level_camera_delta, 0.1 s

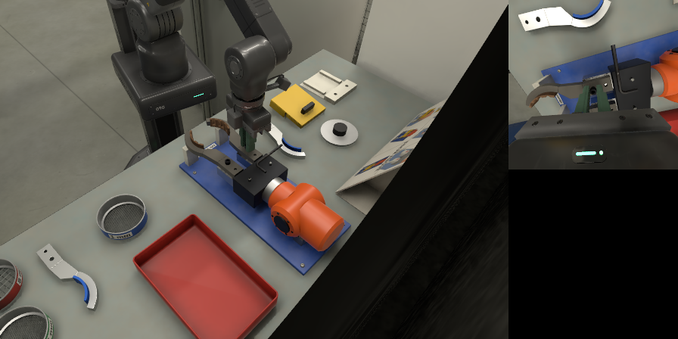R -4 621 612, 0 100 -1, 57 0 -82, 12. Base. Camera 723, 1 76 65, 100 -2 0

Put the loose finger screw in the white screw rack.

R499500500500449500496 B500500500
